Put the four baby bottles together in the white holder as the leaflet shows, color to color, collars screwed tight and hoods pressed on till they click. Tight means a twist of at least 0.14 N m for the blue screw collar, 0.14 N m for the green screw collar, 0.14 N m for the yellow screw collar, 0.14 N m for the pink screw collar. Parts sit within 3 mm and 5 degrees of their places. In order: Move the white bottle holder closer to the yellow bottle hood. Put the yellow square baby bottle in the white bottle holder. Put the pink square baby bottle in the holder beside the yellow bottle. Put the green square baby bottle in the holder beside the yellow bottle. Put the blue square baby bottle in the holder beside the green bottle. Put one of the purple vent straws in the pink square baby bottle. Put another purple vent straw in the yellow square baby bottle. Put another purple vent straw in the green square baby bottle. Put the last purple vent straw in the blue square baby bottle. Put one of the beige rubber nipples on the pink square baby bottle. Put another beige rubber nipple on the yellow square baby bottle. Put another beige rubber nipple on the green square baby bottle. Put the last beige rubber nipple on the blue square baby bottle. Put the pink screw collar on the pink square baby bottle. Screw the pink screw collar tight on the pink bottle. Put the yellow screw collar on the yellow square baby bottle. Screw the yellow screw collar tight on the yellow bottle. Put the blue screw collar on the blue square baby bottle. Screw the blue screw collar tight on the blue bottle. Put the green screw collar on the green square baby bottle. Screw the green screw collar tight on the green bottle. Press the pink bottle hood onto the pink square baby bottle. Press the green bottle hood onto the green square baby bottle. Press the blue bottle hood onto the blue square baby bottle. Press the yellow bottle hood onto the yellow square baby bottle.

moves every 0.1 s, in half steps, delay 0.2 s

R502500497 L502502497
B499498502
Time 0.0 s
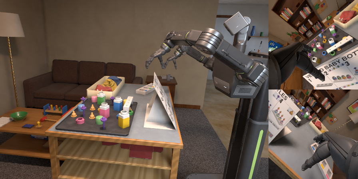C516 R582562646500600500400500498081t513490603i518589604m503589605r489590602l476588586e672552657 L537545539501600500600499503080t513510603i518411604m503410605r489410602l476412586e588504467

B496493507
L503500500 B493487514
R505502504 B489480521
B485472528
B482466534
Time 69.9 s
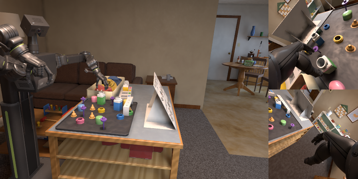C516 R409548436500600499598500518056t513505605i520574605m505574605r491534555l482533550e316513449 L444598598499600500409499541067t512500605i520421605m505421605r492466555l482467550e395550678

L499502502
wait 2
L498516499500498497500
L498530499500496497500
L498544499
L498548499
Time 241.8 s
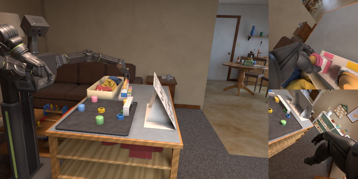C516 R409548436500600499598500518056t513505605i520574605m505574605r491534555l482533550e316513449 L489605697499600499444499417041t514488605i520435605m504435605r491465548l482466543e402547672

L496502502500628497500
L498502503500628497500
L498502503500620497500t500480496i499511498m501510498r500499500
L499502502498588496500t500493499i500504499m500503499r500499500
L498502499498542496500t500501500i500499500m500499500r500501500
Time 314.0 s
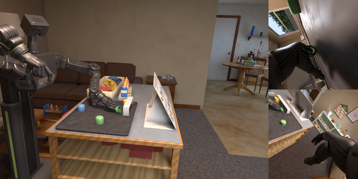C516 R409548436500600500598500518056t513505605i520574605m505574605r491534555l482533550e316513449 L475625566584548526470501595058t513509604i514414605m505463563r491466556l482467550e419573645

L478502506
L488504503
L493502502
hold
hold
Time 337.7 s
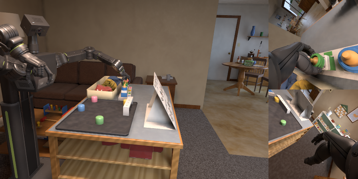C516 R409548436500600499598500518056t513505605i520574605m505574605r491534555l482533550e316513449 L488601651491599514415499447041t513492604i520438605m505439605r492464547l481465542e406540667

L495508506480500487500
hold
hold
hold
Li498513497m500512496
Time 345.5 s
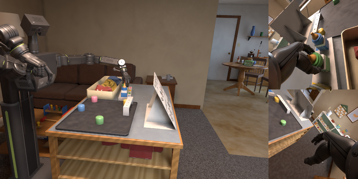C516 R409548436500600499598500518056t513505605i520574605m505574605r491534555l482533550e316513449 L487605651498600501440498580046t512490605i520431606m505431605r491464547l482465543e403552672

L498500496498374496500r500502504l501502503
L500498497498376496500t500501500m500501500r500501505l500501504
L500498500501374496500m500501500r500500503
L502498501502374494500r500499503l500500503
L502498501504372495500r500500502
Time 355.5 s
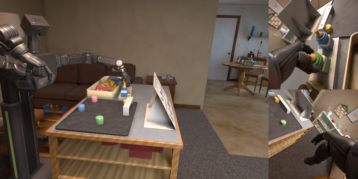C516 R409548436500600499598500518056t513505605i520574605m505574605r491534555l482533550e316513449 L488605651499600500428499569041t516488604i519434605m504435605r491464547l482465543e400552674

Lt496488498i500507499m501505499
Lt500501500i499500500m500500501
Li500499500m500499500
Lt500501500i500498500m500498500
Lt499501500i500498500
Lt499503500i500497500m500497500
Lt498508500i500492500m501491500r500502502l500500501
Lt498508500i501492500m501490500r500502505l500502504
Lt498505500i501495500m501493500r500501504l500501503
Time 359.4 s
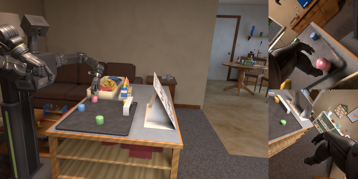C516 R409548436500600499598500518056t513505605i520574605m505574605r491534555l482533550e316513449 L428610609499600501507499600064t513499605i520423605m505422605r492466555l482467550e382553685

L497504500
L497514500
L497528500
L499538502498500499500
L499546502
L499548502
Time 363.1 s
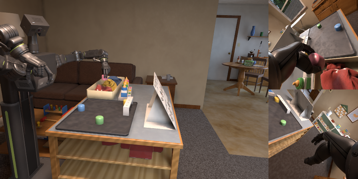C516 R409548436500600499598500518056t513505605i520574605m505574605r491534555l482533550e316513449 L446582636500600500452500588040t514488604i521436605m505435606r492464547l482465543e371551689

L542492560500452500500
L542496560500450500500
L542498563501450498500
L543500566501450498500
L544502567501452498500
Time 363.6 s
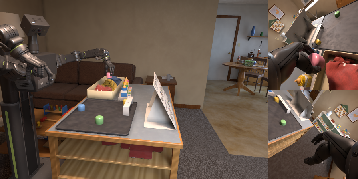C516 R409548436500600499598500518056t513505605i520574605m505574605r491534555l482533550e316513449 L454580647499600499427500568040t514488604i521436605m505435606r492464547l482465543e370551689

L546504568503452500500
L547506569503450500500
L546506571503450500500
L546506571501450498500
L546506571501450498500t500475495m500513496
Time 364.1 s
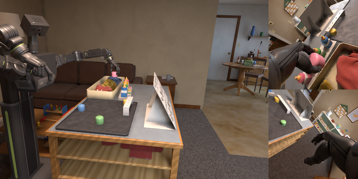C516 R409548436500600499598500518056t513505605i520574605m505574605r491534555l482533550e316513449 L464581661499600500408499538040t514488604i521436605m505435606r492464547l482465543e372551689

L547508569501452498500e529486489
L547508569501452498500e533484487
L549508571501450498500
L549508571503450500500
L549508571503450500500t503474494
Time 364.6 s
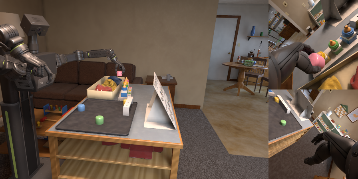C516 R409548436500600499598500518056t513505605i520574605m505574605r491534555l482533550e316513449 L474582676499600499400499504040t512489605i521436605m506435605r492464547l482465543e377549687

L547508569503450500500
L547508567501450498500
L544512564501452498500
L535516552503460500500
L522520534
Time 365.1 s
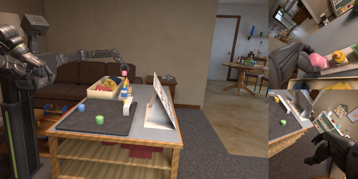C516 R409548436500600499598500518056t513505605i520574605m505574605r491534555l482533550e316513449 L484583691499600499405499469040t513489605i521436605m506435605r492464547l482465543e386547683

L512520517
hold
L500508503
hold
hold
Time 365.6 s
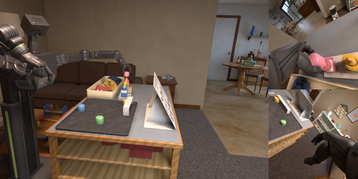C516 R409548436500600499598500518056t513505605i520574605m505574605r491534555l482533550e316513449 L489586697499600500410499456040t513488605i521436605m506435605r492464547l482465543e393547679

hold
L498518503489500494500
L495532506479500489500
L493542512471500485500
L492542514469500484500
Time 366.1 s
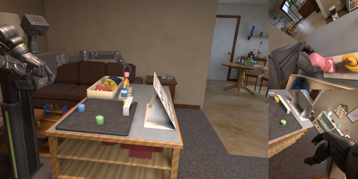C516 R409548436500600499598500518056t513505605i520574605m505574605r491534555l482533550e316513449 L489588697501600497410499456040t513488605i521436605m506435605r492464547l482465543e393547679

L493534510479498489500
L496524505
L500514497
L502508491504500501500
L504506488517500508500e515488491
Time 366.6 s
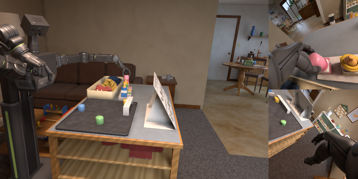C516 R409548436500600499598500518056t513505605i520574605m505574605r491534555l482533550e316513449 L488595698509598482411500455040t513488605i521436605m506435605r492464547l482465543e390551681

L504506488529500515500e521484486
L503508490529500515500e521484486
L502510491524500511500
hold
L498506499508500503500
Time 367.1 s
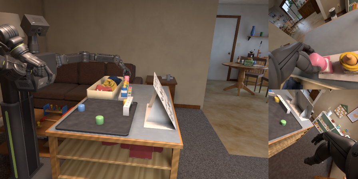C516 R409548436500600499598500518056t513505605i520574605m505574605r491534555l482533550e316513449 L489597697501600497411500455040t513488605i521436605m506435605r492464547l482465543e392549679

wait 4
Lt501487498i499506499m500507498
Lt500501500i500501500m500501500
Li500499500m500499500
L497502500t500501500i500498500m500498500
Lt500501500i500498500m500498500
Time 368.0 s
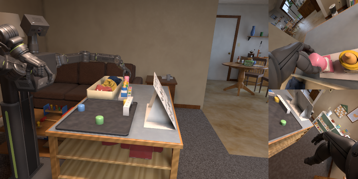C516 R409548436500600499598500518056t513505605i520574605m505574605r491534555l482533550e316513449 L489597697500600500411500455044t513491605i521435605m506434605r492464547l482465543e393549679

Lt500502500i500497500m500497500
Lt500507500i500492500m500493500r500500501l500500502
Lt500508500i499490500m500491500r500502505l500501502
Lt499505500l500502505
Lr500501502l500501503
Lr500500502
L498502499r500501502l500500501
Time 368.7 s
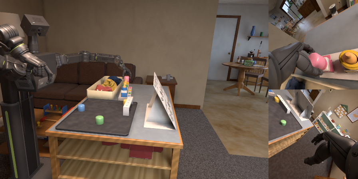C516 R409548436500600499598500518056t513505605i520574605m505574605r491534555l482533550e316513449 L489597697500600500411500455062t513498605i520424605m506424605r492466551l482466545e393549679

L498492499
L498472499r500500503l501501503
L497444490
L494420475
L489412446500504500500
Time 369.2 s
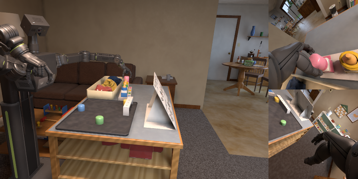C516 R409548436500600499598500518056t513505605i520574605m505574605r491534555l482533550e316513449 L489593696500600500411500455063t512499605i520423605m506423605r492467555l482468550e393548679

L479422413500510500500
L474446386500516500500
L470470368500518500500e484488508
L471488361499520502500e493488502
L470504356499520502500e502486497
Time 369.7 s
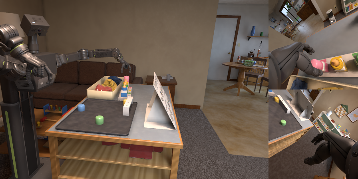C516 R409548436500600499598500518056t513505605i520574605m505574605r491534555l482533550e316513449 L486580681501600500408501460063t512499605i520423605m506423605r492466556l482468550e390545681

L470512356499520502500
L471518357499518502500
L471520357499518502500
L471520357499518502500
L471520357497518500500
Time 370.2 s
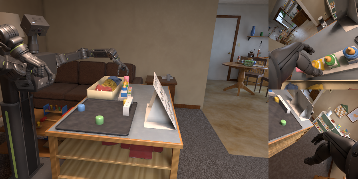C516 R409548436500600499598500518056t513505605i520574605m505574605r491534555l482533550e316513449 L481580649500600501403501474063t512499605i520423605m506423605r492466556l482468550e391543680

L470518358497518500500e544486466
L470518358498520503500e549484459
L470518358499520502500e551480453
L470520358499518502500e557484446
L471520357497518500500e558472434
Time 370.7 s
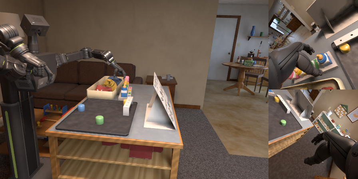C516 R409548436500600499598500518056t513505605i520574605m505574605r491534555l482533550e316513449 L475584619500600500401500487063t512499605i520423605m506423605r492466556l482468550e400541673

L471518357497518500500e557468430
L470518358497518500500e557468420
L469516360500518500500e556474414
L469518360500518500500e552466403
L472518360500518500500e548468398
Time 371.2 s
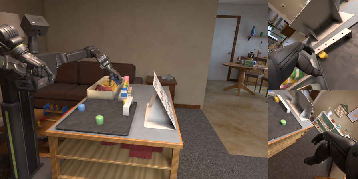C516 R409548436500600499598500518056t513505605i520574605m505574605r491534555l482533550e316513449 L470587592500600500400500498063t512499605i520423605m506423605r492466556l482468550e410536661

L472518360497518500500e545478393
L472518360497518500500e541492391
L470518358498518499500e537500387
L470520358498518499500e531506385
L470518358498518499500e523510381
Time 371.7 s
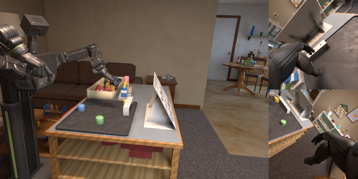C516 R409548436500600499598500518056t513505605i520574605m505574605r491534555l482533550e316513449 L464591560499600500401499512063t512499605i520423605m506423605r492466556l482468550e422531635

L472520360497518500500e516514381
L472524360497518500500e509518381
L473534365498520499500
L474546374498518499500
L478560397498516499500e500560409
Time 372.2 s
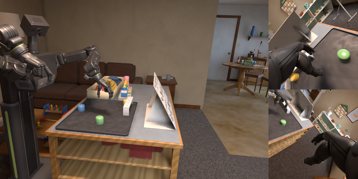C516 R409548436500600499598500518056t513505605i520574605m505574605r491534555l482533550e316513449 L459595533499600500403499524063t512499605i520423605m506423605r492466556l482468550e425534615

L483570427e500574437
L490568457e502578461
L495556481e502562481
L496536495e502546494
L499522502e502530501
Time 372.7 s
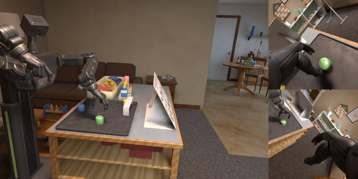C516 R409548436500600499598500518056t513505605i520574605m505574605r491534555l482533550e316513449 L456608514499600500405499532063t512499605i520423605m506423605r492466556l482468550e426548597

Le502522501
hold
hold
hold
hold
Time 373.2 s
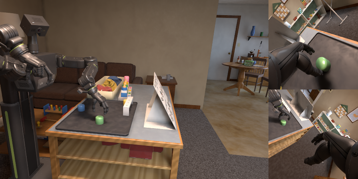C516 R409548436500600499598500518056t513505605i520574605m505574605r491534555l482533550e316513449 L456611514499600500405499532063t512499605i520423605m506423605r492466556l482468550e426553597

hold
hold
L498500503
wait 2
L498518503
L498536503e499530494
L497550500e498548493
L497556500e496558499
L497548500e494554501
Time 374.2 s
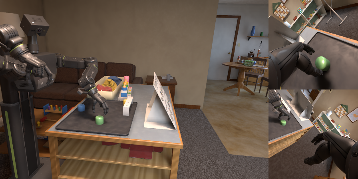C516 R409548436500600499598500518056t513505605i520574605m505574605r491534555l482533550e316513449 L456613514499600500405499532063t512499605i520423605m506423605r492466556l482468550e426555597

L498540503t500498500i500503500m500503500e494546501
L498526503t500492500i500508500m500508500
Lt500489500i500512500m500512500
Lt500489500i500512500m500512500
Lt500490500i500505500m500505500
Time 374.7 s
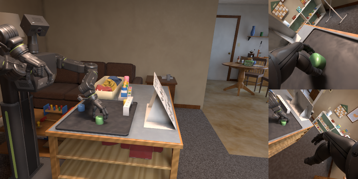C516 R409548436500600499598500518056t513505605i520574605m505574605r491534555l482533550e316513449 L455622514499600500405499532057t512496605i520427605m506426605r492466556l482468550e425565597

L499502502t500498500i500501500
Lt501488498i499505499m500505498r500500498l500499499
Lt502479496i499510498m499510497l500500498
Lt502476495i499512498m499511497r500500497l501500498
L498490503t502475495i499514498m500513497l501500498
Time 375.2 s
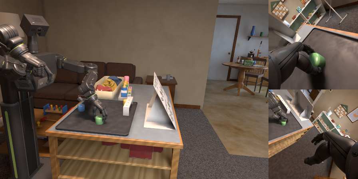C516 R409548436500600499598500518056t513505605i520574605m505574605r491534555l482533550e316513449 L455623514499600500405499532042t513489605i520434605m506434605r492466555l482467550e425566597

L498472506r500500498l501500498
L503452525r500500498l500500498
L513436553r500500498l500500498e516436548
L519432583e518428575
L525438608t502474494r499500498l500500498e513428598
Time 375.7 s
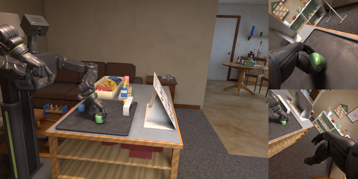C516 R409548436500600500598500518056t513505605i520574605m505574605r491534555l482533550e316513449 L456618516499600500405500532041t513489605i521435605m506435605r492467551l483467546e426562601

L528448625e506432610
L530456634e497440619
L531460637r500499498l500499499e488454624
L531462640e479464623
L531462640e471474619
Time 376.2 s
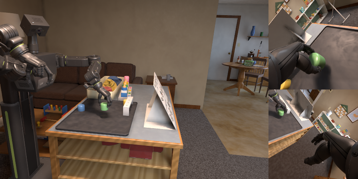C516 R409548436500600500598500518056t513505605i520574605m505574605r491534555l482533550e316513449 L461606539500600499405500532041t513489605i521435606m506435605r492467549l482467544e427549624

L529464639e462474618
L529464639e457486611
L529464639e452494605
L531464640
L532464638
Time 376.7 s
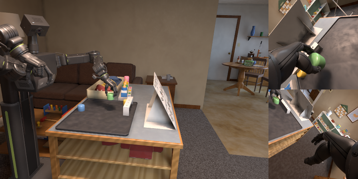C516 R409548436500600500598500518056t513505605i520574605m505574605r491534555l482533550e316513449 L467599564500600499405500532041t513489605i521435606m506435605r492466548l482466543e422545644

L532466638
L531464637
L529464636e440492568
L529464636
L531464637
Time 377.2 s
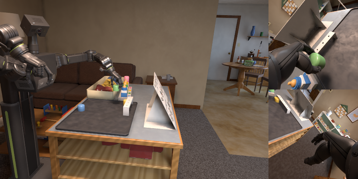C516 R409548436500600500598500518056t513505605i520574605m505574605r491534555l482533550e316513449 L474591592499600499405500532041t513489605i521435606m506435605r492466548l482466543e410545664

L531462637
L531464637
L529466636
L529472636e474498520
L529482633e478496516
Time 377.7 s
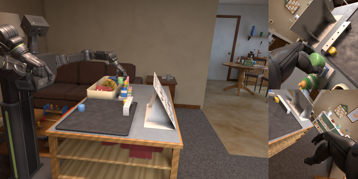C516 R409548436500600499598500518056t513505605i520574605m505574605r491534555l482533550e316513449 L481583621499600499405499532041t513489605i521435606m506435605r492466548l482466543e399545674

L525500618
L519524593
L512538563
L506540535
L501530516
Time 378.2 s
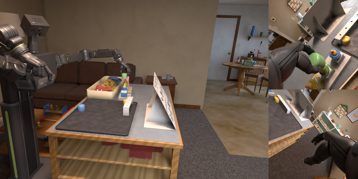C516 R409548436500600499598500518056t513505605i520574605m505574605r491534555l482533550e316513449 L487581646499600499405499532041t513489605i521435606m506435605r492466548l482466543e395546678

L498518503
hold
hold
hold
hold
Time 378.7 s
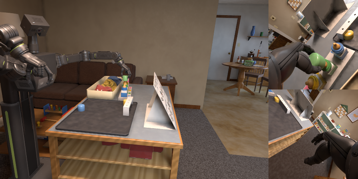C516 R409548436500600499598500518056t513505605i520574605m505574605r491534555l482533550e316513449 L488586651499600500405499532041t513489605i521435606m506435605r492466548l482466543e394548678

hold
L498502499
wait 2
L501518506490500503500
L503534512478500506500
L505544516470498510500
L505544516467498510500
L503534510477500507500
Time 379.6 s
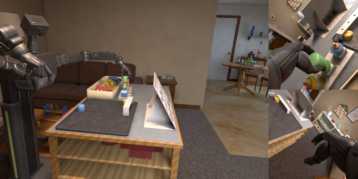C516 R409548436500600499598500518056t513505605i520574605m505574605r491534555l482533550e316513449 L488588651498600495405499532041t513489605i521435606m506435605r492466548l482466543e395549678

L499526504
L495514496497500500500
L493510492507500498500
L493506490519500492500
L495508486531500489500
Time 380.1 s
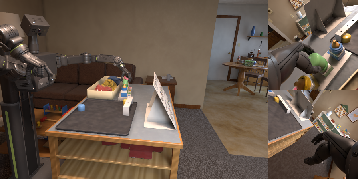C516 R409548436500600499598500518056t513505605i520574605m505574605r491534555l482533550e316513449 L489595652493598480405499532041t513489605i521435606m506435605r492466548l482466543e396553677

L494510488531500489500
L496510489525500491500
hold
hold
hold
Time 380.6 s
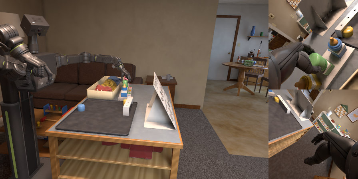C516 R409548436500600499598500518056t513505605i520574605m505574605r491534555l482533550e316513449 L488597650499600497405500532041t513489605i521435606m506435605r492466548l482466543e394552678

hold
Lt501481496i498510498m500510497r500499500l500499500
Lt500493499i499503499m500503499
Lt500501500i500499500m500499500r500501500l500501500
Li500498500m500498500r500501500l500501500
Lt500501500i500498500m500498500
Lt500501500i500497500m500498500
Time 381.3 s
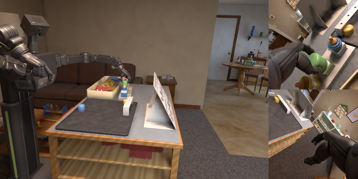C516 R409548436500600499598500518056t513505605i520574605m505574605r491534555l482533550e316513449 L488597650500600500405500532044t513491604i520434605m506434605r492466548l482466543e394552678

Lt500504500i500494500m500495500r500500501l500500501
Lt500509500i500490500m500490500r500500502l501501502
Lt500507500m500492500r500499504l501501504
Lt500503500r500500504
Lr500501503
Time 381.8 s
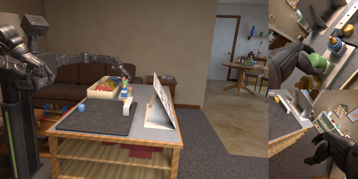C516 R409548436500600499598500518056t513505605i520574605m505574605r491534555l482533550e316513449 L488597650500600499405500532059t512497604i520425605m506425605r492466549l482467545e394552678

Lr500501502l500500501
L497498500r500500502l500500502
L496484499
L494466495
L483448482500502500500r500500501l500500501e496478502
L472440468500506500500e488474506
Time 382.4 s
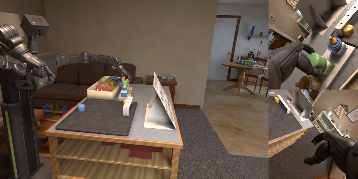C516 R409548436500600499598500518056t513505605i520574605m505574605r491534555l482533550e316513449 L488597650500600499405500532063t512499604i520423605m506423605r492467554l482468549e394552678

L457450451502518501500
L448466437502532501500
L436486426500542500500
L431502416500548500500
L421514409499550502500
